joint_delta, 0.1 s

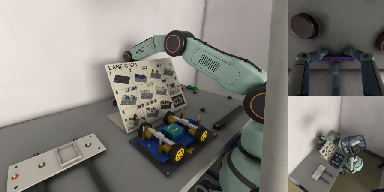R joints -2 49 50 -1 68 -58, 653 28 16, 4 0 -100, 50 87 2, 48, tips 0 -32 147, 28 16 147, -27 16 146. Torso joints 165. Base. Camera -90 543 360, 71 -60 -37, -64 -77 0

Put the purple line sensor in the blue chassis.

R500500500500500500492t500506500i494497500m505497500 B500500500
